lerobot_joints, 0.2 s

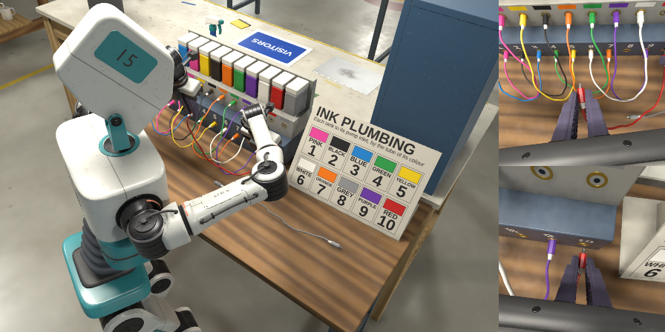R joints 100 8 -99 80 -96 70 -128, 567 44 61, 35 14 -93, 37 -93 0, 13. L joints 133 51 -97 128 -74 101 -75, 372 229 209, 32 19 -93, 50 -87 0, 13. Torso joints 328. Base. Camera -88 -870 1071, 39 62 -69, 86 -51 3
{"right_j1.pos": 100.3, "right_j2.pos": 8.4, "right_j3.pos": -98.9, "right_j4.pos": 79.6, "right_j5.pos": -95.8, "right_j6.pos": 70.2, "right_j7.pos": -127.8, "right_grip.pos": 10, "left_j1.pos": 132.5, "left_j2.pos": 50.7, "left_j3.pos": -96.6, "left_j4.pos": 128.0, "left_j5.pos": -73.9, "left_j6.pos": 100.6, "left_j7.pos": -75.5, "left_grip.pos": 10, "t1.pos": 327.7, "forward.pos": 0.0, "left.pos": 0.0, "turn_left.pos": 0.0}

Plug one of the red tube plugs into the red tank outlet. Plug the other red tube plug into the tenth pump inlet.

{"right_j1.pos": 100.2, "right_j2.pos": 8.0, "right_j3.pos": -99.0, "right_j4.pos": 78.9, "right_j5.pos": -95.8, "right_j6.pos": 70.1, "right_j7.pos": -128.1, "right_grip.pos": 0, "left_j1.pos": 132.5, "left_j2.pos": 50.6, "left_j3.pos": -96.6, "left_j4.pos": 128.0, "left_j5.pos": -73.9, "left_j6.pos": 100.6, "left_j7.pos": -75.4, "left_grip.pos": 0, "t1.pos": 327.7, "forward.pos": 0.0, "left.pos": 0.0, "turn_left.pos": 0.0}
